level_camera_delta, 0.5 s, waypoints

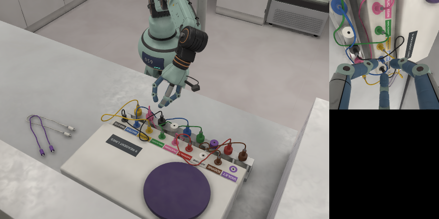R -5 789 842, -42 86 -30, -80 -51 -33, 26, tips 0 -21 146, 18 11 147, -18 11 146. Base. Camera 1027, 1 70 71, 100 -1 0

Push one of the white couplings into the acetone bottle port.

R449460542498529437501t500501500i500500500m500500500 B500500500
